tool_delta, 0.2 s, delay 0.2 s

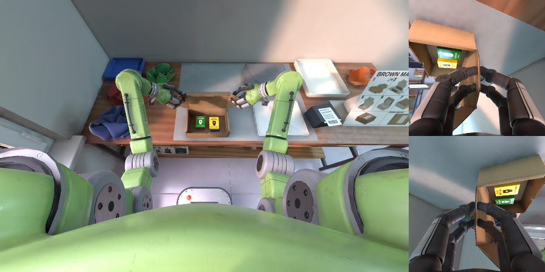R 154 562 476, -59 74 31, -33 13 -94, 0, tips 18 -7 145, 18 5 145, -18 5 146, -18 -8 144. L -120 560 476, 59 74 31, -33 -13 94, 0, tips 18 8 143, 18 -4 142, -18 -5 143, -18 7 143. Base. Head 0 64. Camera 726, 0 90 44, 100 0 0

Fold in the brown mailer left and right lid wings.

R499511502522500528500t500529480i500461469m500460468r500537473 L499489502478500473500t500478486i500530479m500533476r500467476 B500500500
